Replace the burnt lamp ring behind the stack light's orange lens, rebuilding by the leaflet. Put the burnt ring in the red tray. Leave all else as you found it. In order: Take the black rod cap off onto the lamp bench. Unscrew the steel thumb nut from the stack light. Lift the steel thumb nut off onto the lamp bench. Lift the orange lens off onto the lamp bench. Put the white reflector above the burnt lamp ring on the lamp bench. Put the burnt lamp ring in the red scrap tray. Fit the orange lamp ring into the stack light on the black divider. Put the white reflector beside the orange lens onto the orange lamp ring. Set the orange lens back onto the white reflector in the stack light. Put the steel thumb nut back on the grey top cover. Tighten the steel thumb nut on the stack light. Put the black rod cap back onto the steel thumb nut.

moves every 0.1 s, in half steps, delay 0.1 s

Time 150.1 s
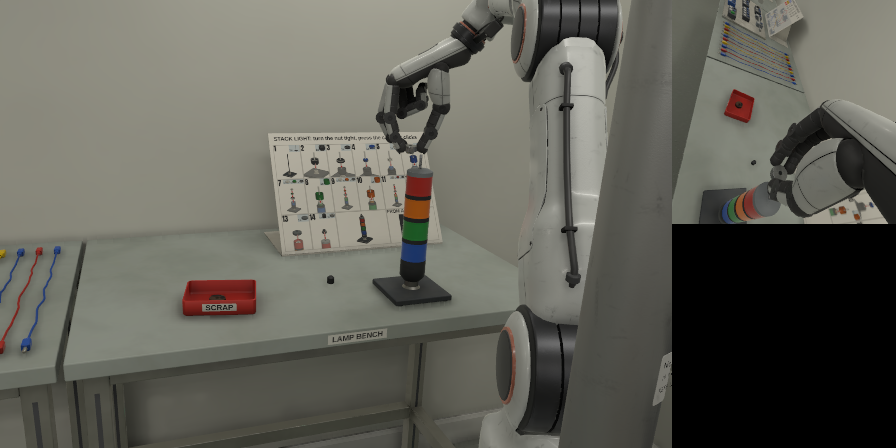C517 R539538524499600502402499518017t522548676i534586678m509586677r486561580l469560572e566492421

R527504513496482498500
R514506505
hold
Rt501509497i498494498m500498499
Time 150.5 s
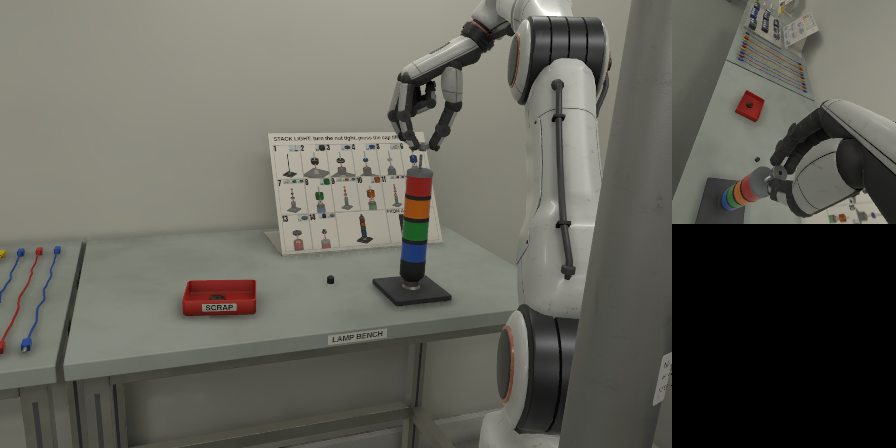C517 R545537528499600500400499505017t522548676i534586678m509586677r486561580l469560572e568499431

Rt501507498i498495498m500498500
hold
hold
R498498496
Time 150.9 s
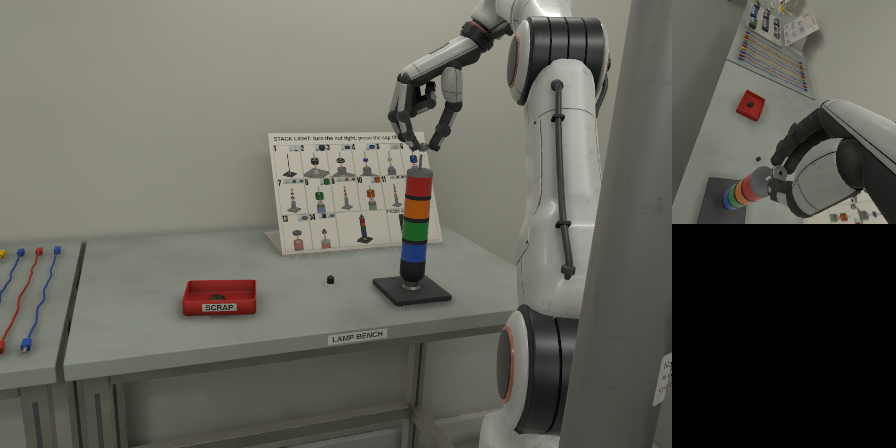C517 R545537528500600500400500505017t521548676i533586678m509587678r486561580l469560572e568499432

hold
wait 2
R498500498
R498504498
R498506498
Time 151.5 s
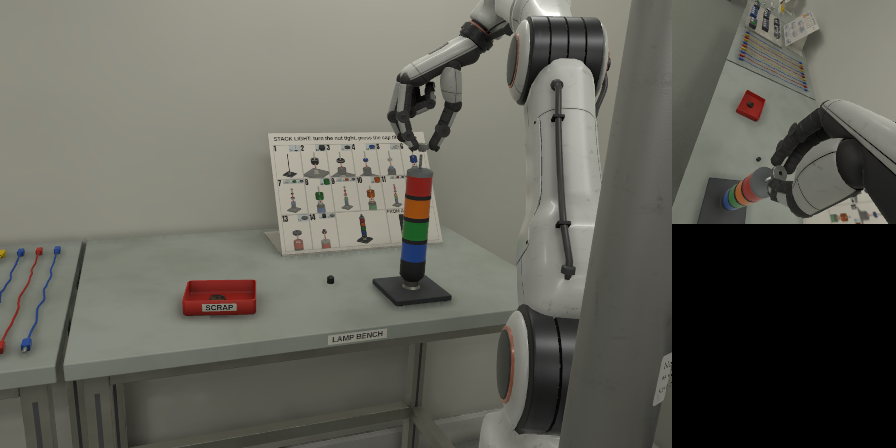C517 R544537527500600500400500505017t521548676i533586678m509587678r486561580l469560572e568499431

R500508498
R500508496
R500508496
R500504498
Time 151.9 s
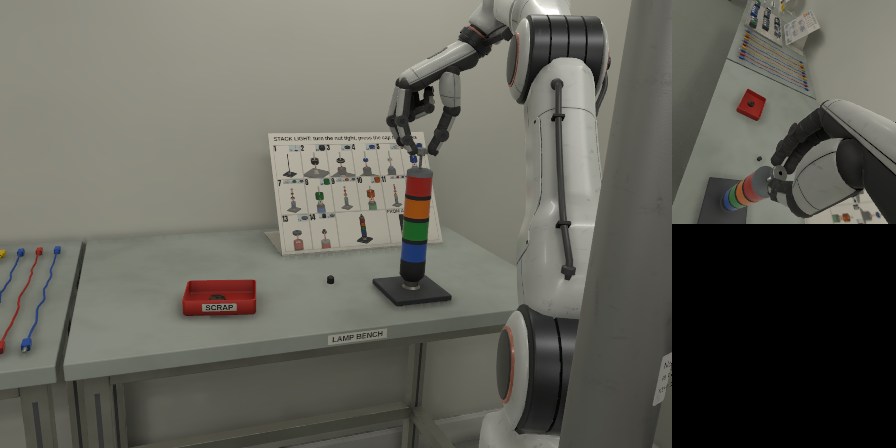C517 R544540527500600499400500505017t521548676i533586678m509587678r486561580l469560572e568498431

hold
hold
R500500496
R500508496
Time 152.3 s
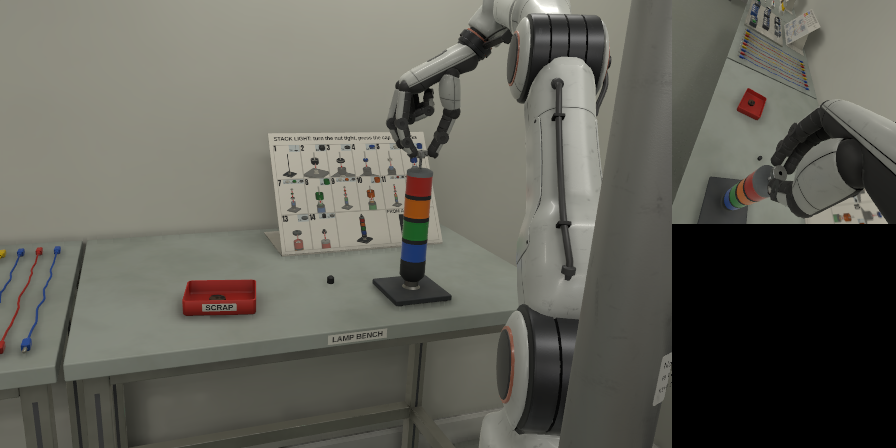C517 R544540528500600500400500505017t521548676i533586678m509587678r486561580l469560572e568498431

R500518498
R500518498
R500514498
hold
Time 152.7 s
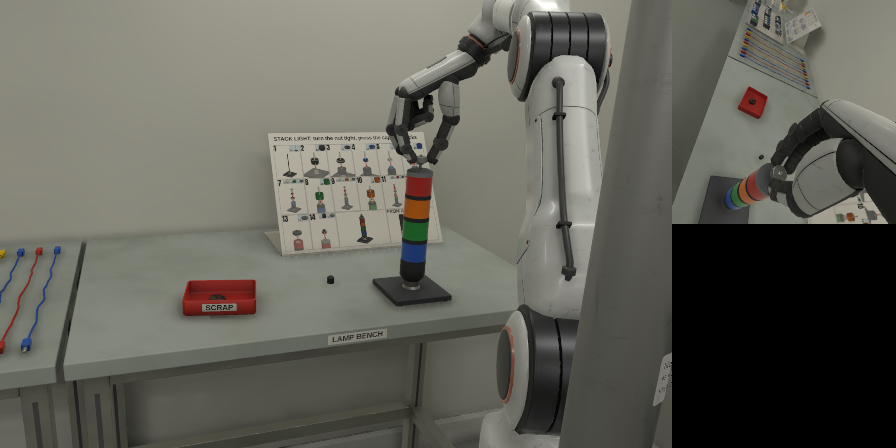C517 R544544527500600499400500505017t521548676i533586678m509587678r486561580l469560572e568498430

R500500498
Rt501509498m500497499
Rt501507498m500498499
R500500498500504500500t501510497i499494498m500497498
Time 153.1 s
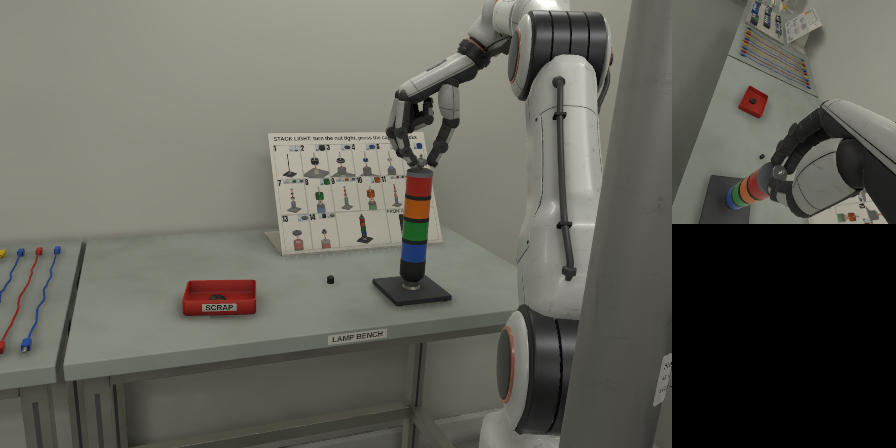C517 R544545527500600500400500505017t522548676i533586678m509586678r486561580l469560572e568497430

R500498496500530500500t501509498m500497499
R500498496502560500500t501508498i499495499m500498499
R498498496502574500500t502510497i499494498m500497499
R498496496502576500500t502511497
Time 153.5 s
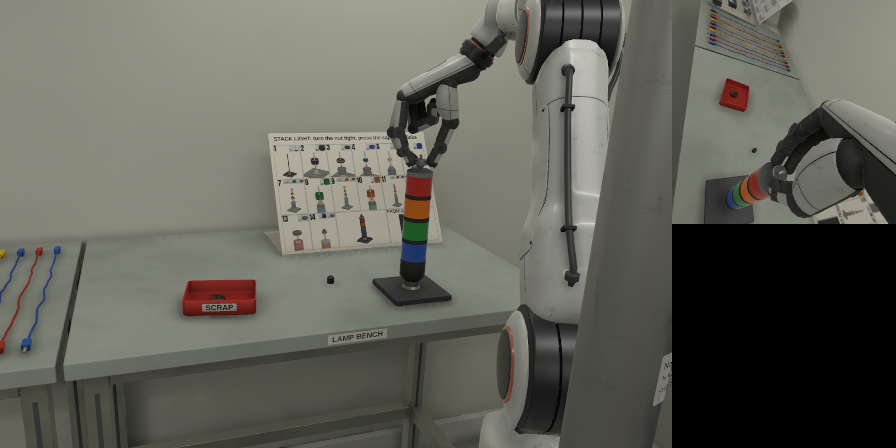C517 R544545527500600499406501535017t521548676i533586678m509586677r486561580l469560572e567492422

R498498496504572500500t502512496i499493498m500495498
R498496496506572500500
R498496496504568500500
R498496498504560498500t503512497
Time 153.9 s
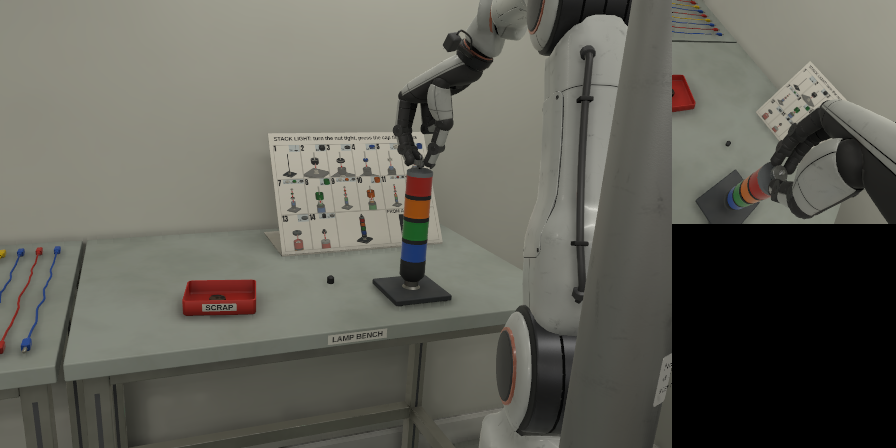C517 R544545527499600498433501574017t520548676i534586678m509586677r486561580l469560572e564484403

R496496498504556498500
R496496498502558498500
R498496498502558498500
R498496498502556498500
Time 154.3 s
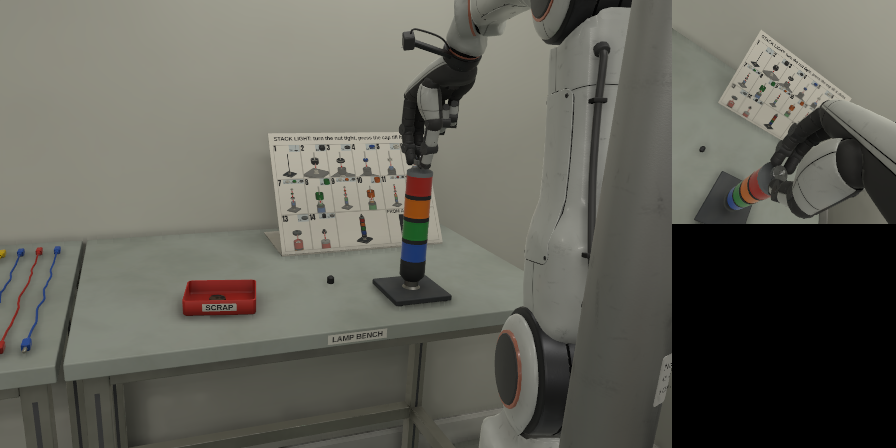C517 R544545527499600499478501598016t521548676i534585678m509586677r486561580l469560572e562482393

R498498498502556498500
R498498500500556498500
R498496500500562498500
R498498500500568498500
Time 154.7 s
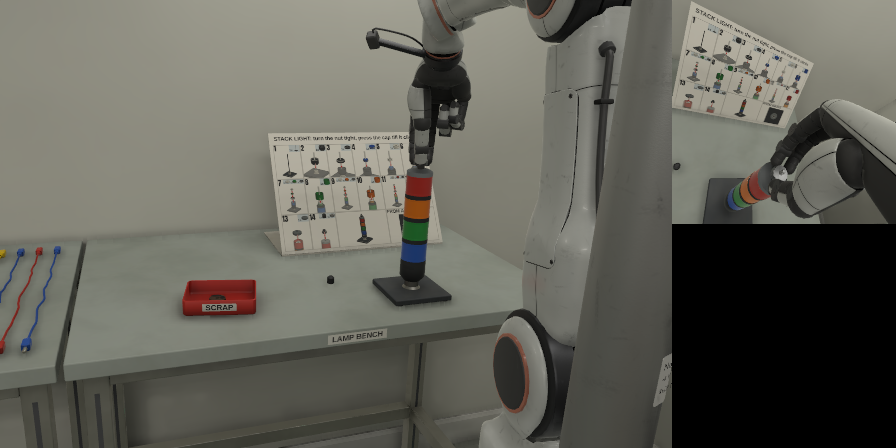C517 R543545527499600500516500599016t521548676i534586678m509586677r486561580l469560572e560482391

R498498502500570498500
R498498502498576498500
R498498502498582498500
R498498502498584498500
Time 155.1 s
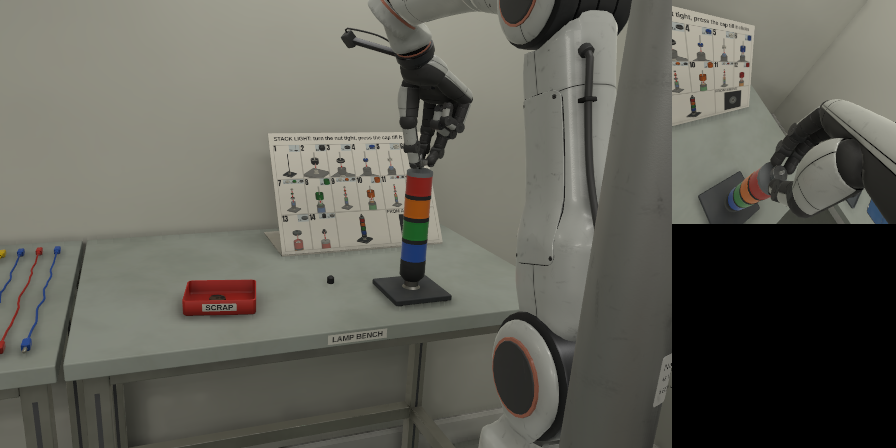C517 R543545527499600501570500571016t521548676i534585678m509586677r486561580l469560572e556483398

R498498502496578498500t504512497
R500498502496572498500
R500498502496566500500t503509498i499495499m500497499
R500498502498542500500t501503499i500498499m500499499
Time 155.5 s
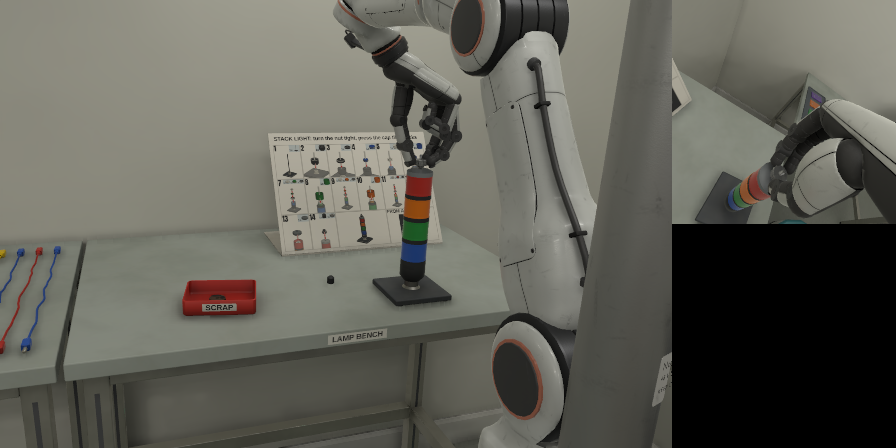C517 R543545527500600501598500522017t521548676i534586678m509586677r486561580l469560572e549490416

Rt500499500i500501500m500501500
Rt500499500m500501500
R500498498498494500500t500498500i500502500m500501500
R500500498498470500500t500498500i500503500m500502500
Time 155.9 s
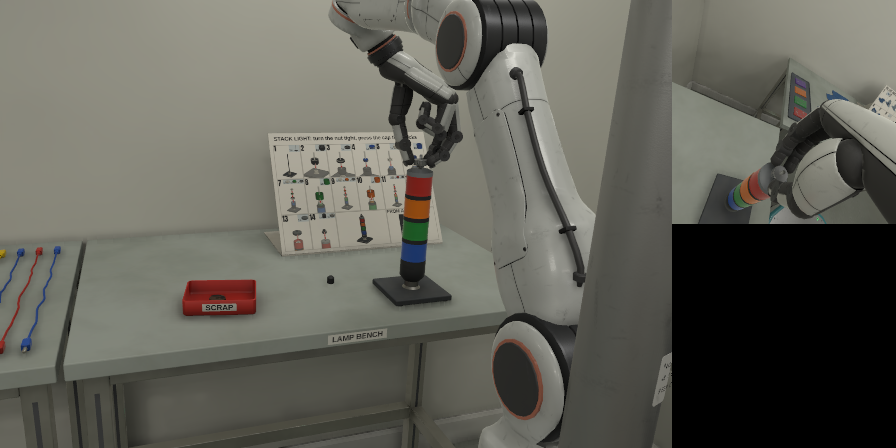C517 R543545528500600501600500510020t520546676i534587678m509588678r486561580l469560572e546494423

R502500496500444500500t500496500i500504500m500504500
R502496494502432500500
R500496494502424500500i500502500m500501500r500498503l501498503
R500496494502418500500t501499500r500496505l500498505
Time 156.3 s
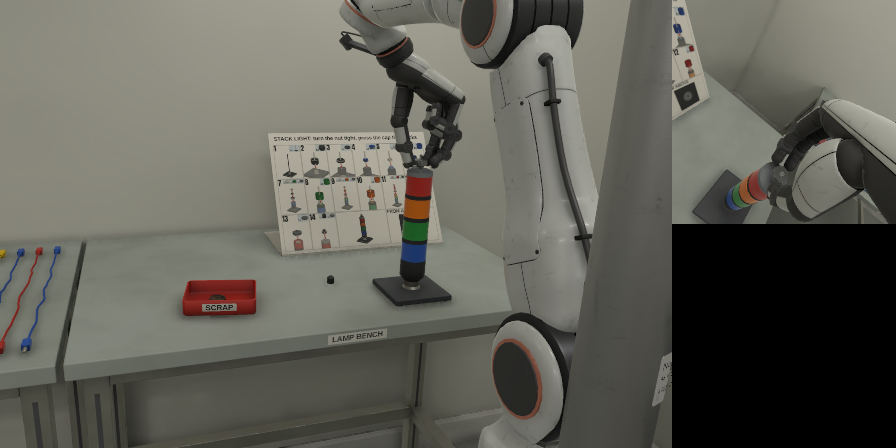C517 R543545527500600499587500550028t520542676i534591678m509592678r486561580l469560572e550488412

R502496494504418502500t501499500r500496506l501497508
R502494496504422502500r500499508l501499505
R502496496504428502500m500501500r500500506l500501504
R502496496504430502500t500499500r500501505l501500502
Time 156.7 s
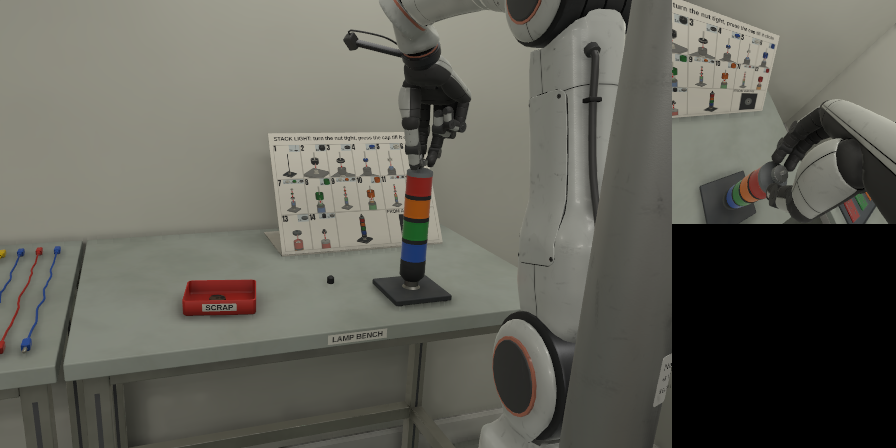C517 R543545527501600498542501591029t521542676i534592678m509591678r486557589l469557580e558483397

R504496496504436502500r500500503l500500502
R504496498504442502500r500500503l501499502
R504496500502444502500
R504496498502446502500l501499501
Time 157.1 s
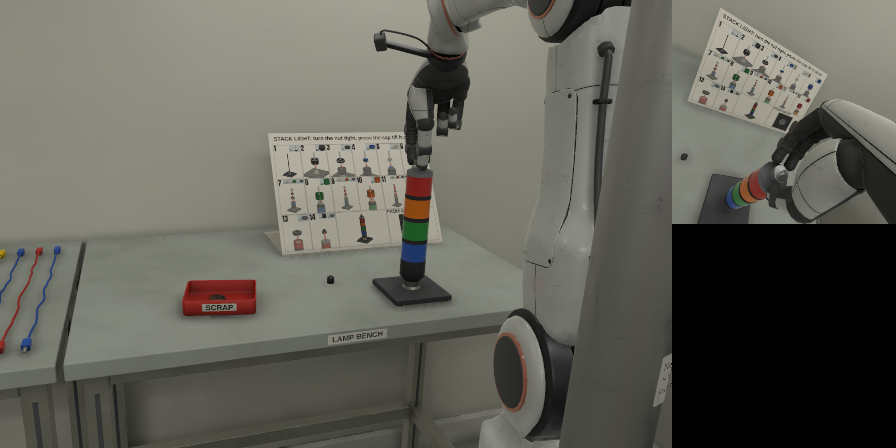C517 R543545527501600499496501600030t521541676i534592678m509592678r486557593l469556583e561482391

R502498498502444502500l501499501
R502498498500442504500
R502498500500442504500l500500501
R504500500500442502500
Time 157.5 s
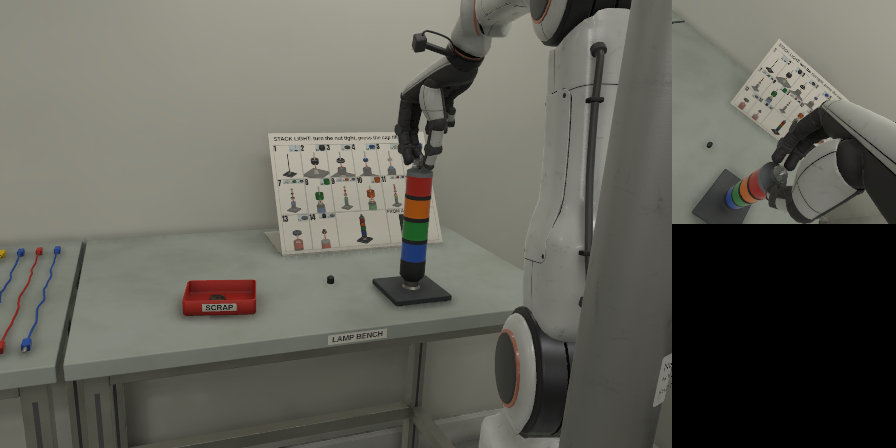C517 R544545527501600500454501589030t521541676i534592678m509592678r486557594l470555584e562482395

R502500500500436502500
R502498500498430502500
R502498500498428502500t500501500i500499500m500498500
R502500500498426502500t501503500i500498500m500499500r500500499l501500499
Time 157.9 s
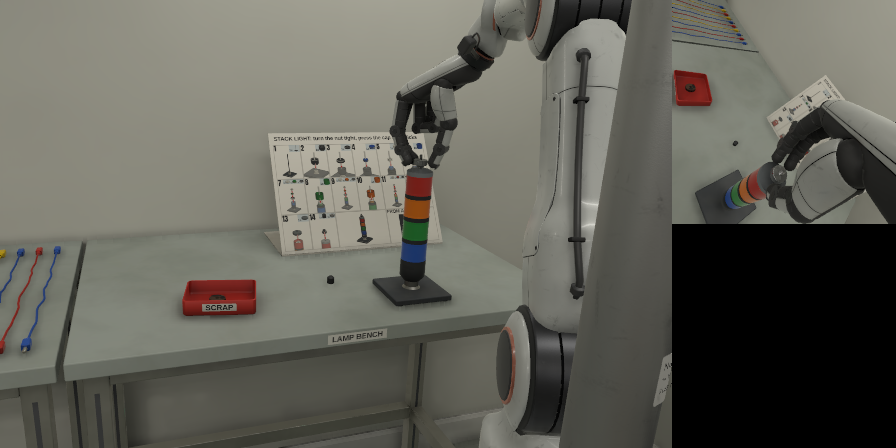C517 R544545527501600501417500556030t521541676i534592678m509592678r486557594l470556585e565486407

R500500500498426502500t500501500i500499500m500499500r500499500l501500500
R500500500496432500500t500503500i500498500m500499500r500500499l500500499
R500500500496456500500t500501500i500498500m500498500r500500501l500500501
Rt500504500i500495500m500496500r500501500
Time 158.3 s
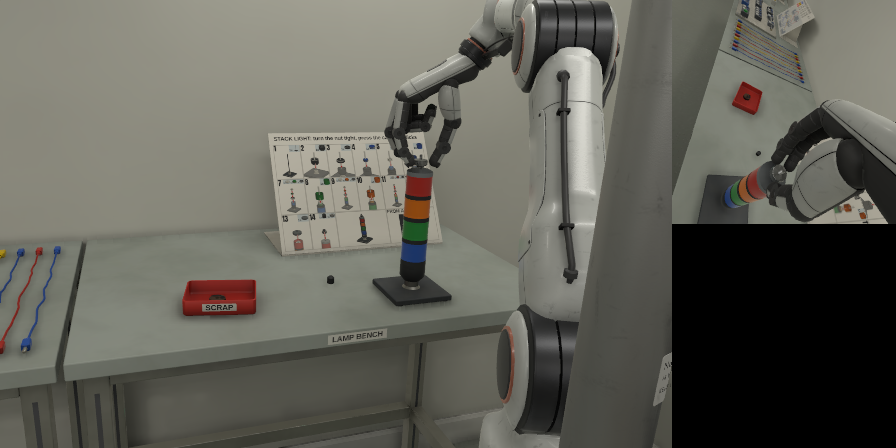C517 R544545528500600502401500511026t521543676i534590678m509591678r486557594l470556584e567495426

Ri500495500m500496500r500500501
R500496496498506500500t500503500i499500500m500496500
R500498496498532500500t501500500i499498499m500501500
R500498496500560500500t501505499i499496499m500499499r500500498l500500498
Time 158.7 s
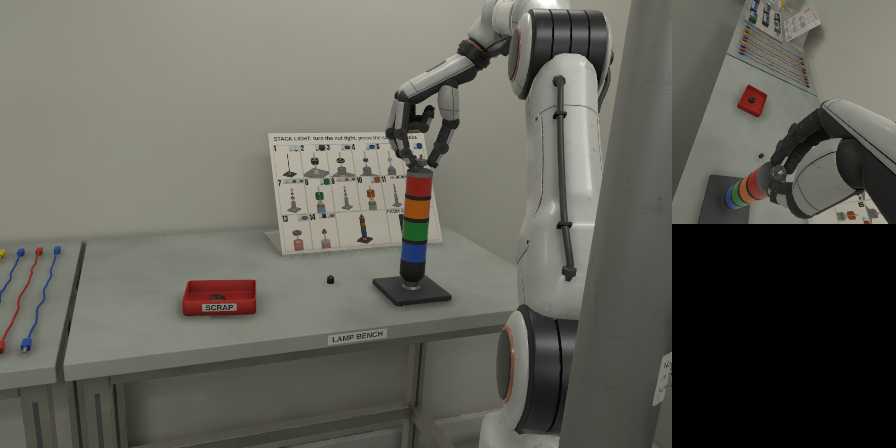C517 R544545528500600500400500509020t521546677i534588678m509586678r486557595l470556585e568497429

R500496494502572502500t501510497i499493498m500497498r500500496l501500496
R500496494504574502500t501513496i499492498m500495498r500500496l501501496
R500496496504574500500r500500496l501501496
R498494496504574498500m500495499r500500496l501501496
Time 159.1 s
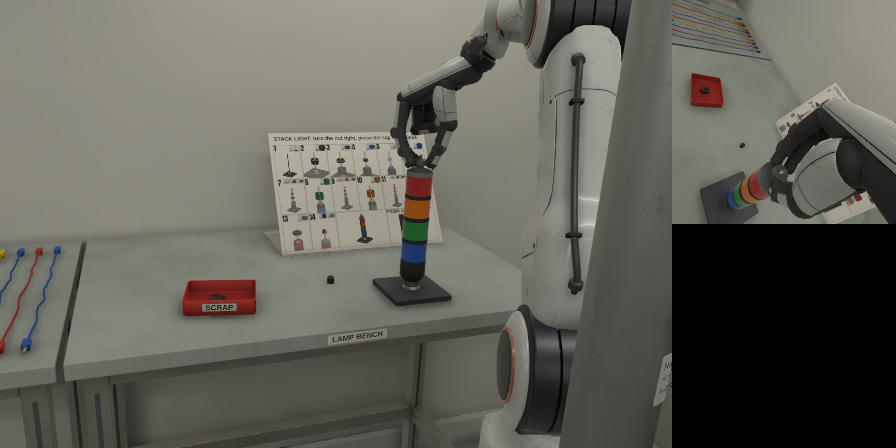C517 R544546527499600498419501559017t520548676i534586678m509586677r486557590l470556581e566488412

R498494496504568498500r500500496
R498494496504560500500t503511497r500501496l500501497
R498494498504558500500r500501496l500501497
R498494498502558498500
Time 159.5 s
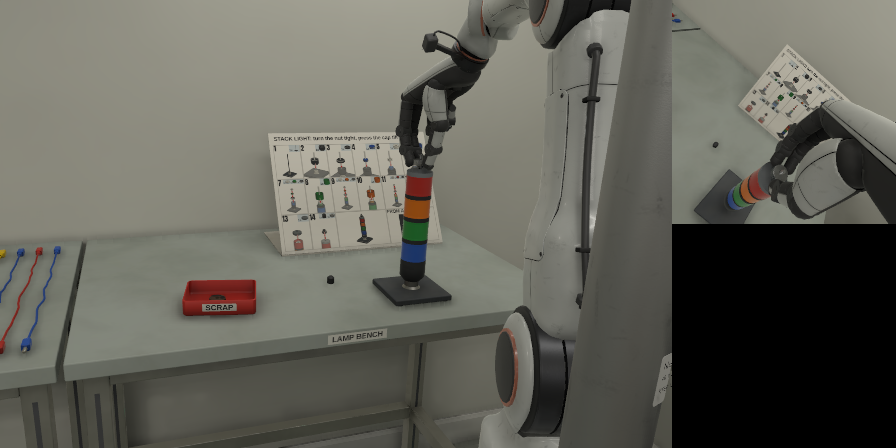C517 R544545527499600499457501590017t520548676i534585678m509586677r486558585l470558577e563483398

R498494498502556498500r499501496l500501497
R498496498502556498500
R498496498502556498500
R498496498500558498500m499495498r500502498l500501499
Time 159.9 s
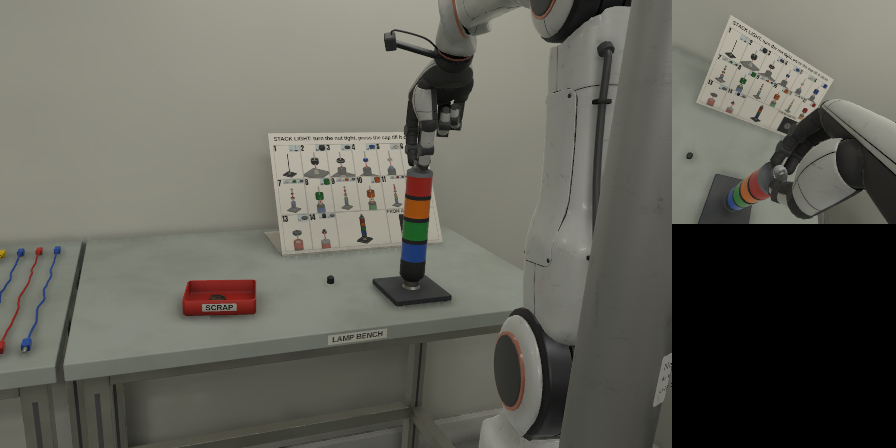C517 R544546527499600500499500600017t521547676i534585678m509585677r486558581l469559573e561482391

R498494498500562498500
R498496500500566498500
R498496500500570498500
R498496500498576498500
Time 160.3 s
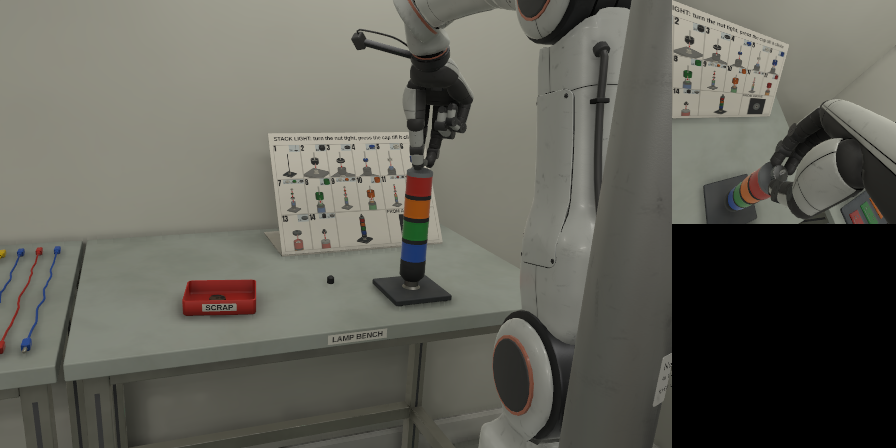C517 R543545527498600500546500589016t521547676i534585678m508585677r486560580l469560572e559482393

R498496500498582498500
R498496500498584498500
R498496502498580498500
R498496502496572498500
